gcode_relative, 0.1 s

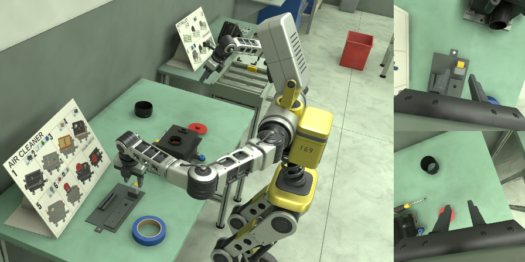R 462 -267 220, 40 -4 -91, -8 -100 0, 39. L 467 373 80, 0 -24 -97, -100 -1 0, 45. Base. Camera -61 1363 1075, 25 -79 -56, -92 -38 11

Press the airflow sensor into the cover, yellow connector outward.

G4 P0
